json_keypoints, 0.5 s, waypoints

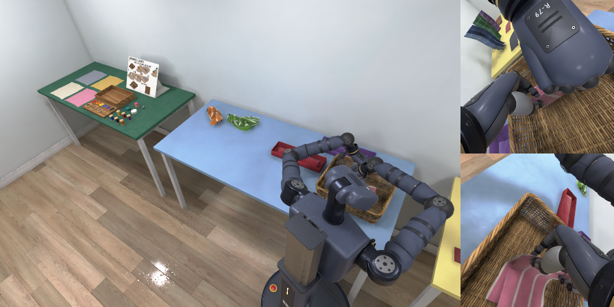R 430 156 115, 10 -11 -99, -26 96 -13, 0, tips 14 34 124, 17 49 125, 7 45 63, -11 43 56, -22 42 51. L 527 183 115, 0 2 -100, -27 96 2, 0, tips 15 -43 124, 16 -59 125, 7 -45 63, -10 -43 56, -22 -42 51. Base. Camera -560 -331 1336, 37 63 -69, 81 -58 -10
{"right": {"points": [417.7, 168.7, 233.6, 432.5, 146.3, 116.2, 427.2, 165.4, 113.6], "thumb": [13.8, 33.6, 124.4], "index": [17.1, 49.0, 124.9], "middle": [6.6, 44.7, 62.8], "ring": [-10.5, 43.4, 55.7], "little": [-22.0, 41.8, 50.8]}, "left": {"points": [526.8, 180.7, 235.4, 523.8, 192.2, 115.6, 529.2, 173.0, 115.3], "thumb": [15.4, -43.0, 124.2], "index": [15.7, -59.0, 125.4], "middle": [6.9, -44.7, 63.0], "ring": [-9.8, -42.9, 55.6], "little": [-21.8, -41.7, 50.6]}, "base": [0.0, 0.0, 0.000]}

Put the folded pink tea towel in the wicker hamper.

{"right": {"points": [408.2, 202.9, 191.1, 423.8, 176.5, 74.7, 418.5, 195.5, 71.4], "thumb": [15.8, 46.2, 120.9], "index": [18.6, 37.0, 120.6], "middle": [6.6, 44.5, 63.4], "ring": [-10.8, 43.7, 55.4], "little": [-21.3, 41.0, 51.2]}, "left": {"points": [520.5, 207.0, 193.6, 516.0, 221.9, 74.2, 521.4, 202.6, 73.2], "thumb": [16.0, -53.6, 119.9], "index": [17.3, -47.3, 121.2], "middle": [6.9, -44.7, 62.9], "ring": [-9.9, -43.1, 55.3], "little": [-21.4, -41.7, 50.6]}, "base": [0.3, 0.0, 0.000]}
